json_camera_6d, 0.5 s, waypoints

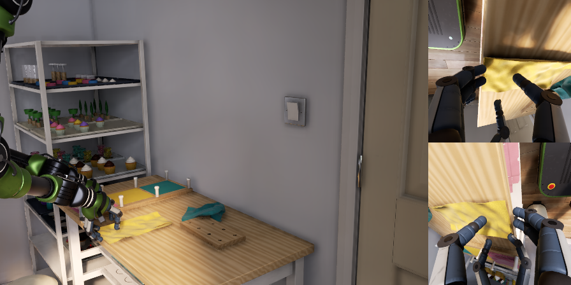R -345 286 1371, 16 80 58, -83 43 -36, 45, tips 0 -32 146, 12 31 146, -12 31 146. L -379 270 1446, 40 90 17, 69 -41 60, 45, tips 0 32 145, 12 -31 147, -12 -31 147. Base. Camera 1383, -3 -98 -21
{"right": {"position": [-0.345, 0.286, 1.371], "rotation": [0.534, 0.425, -0.731, -0.830, 0.428, -0.358], "gripper": 0.045, "thumb": [0.000, -0.032, 0.146], "index": [0.012, 0.031, 0.146], "middle": [-0.012, 0.031, 0.146]}, "left": {"position": [-0.379, 0.270, 1.446], "rotation": [-0.606, 0.123, 0.786, 0.689, -0.413, 0.596], "gripper": 0.045, "thumb": [0.000, 0.032, 0.145], "index": [0.012, -0.031, 0.147], "middle": [-0.012, -0.031, 0.147]}, "base": [0.000, 0.000, 0.000]}

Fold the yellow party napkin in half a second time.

{"right": {"position": [-0.348, 0.290, 1.382], "rotation": [0.541, 0.423, -0.727, -0.826, 0.428, -0.365], "gripper": 0.045, "thumb": [0.000, -0.032, 0.146], "index": [0.012, 0.031, 0.146], "middle": [-0.012, 0.030, 0.146]}, "left": {"position": [-0.392, 0.282, 1.439], "rotation": [-0.602, 0.127, 0.788, 0.663, -0.470, 0.582], "gripper": 0.046, "thumb": [0.000, 0.032, 0.145], "index": [0.012, -0.032, 0.147], "middle": [-0.012, -0.032, 0.146]}, "base": [0.000, 0.000, 0.000]}
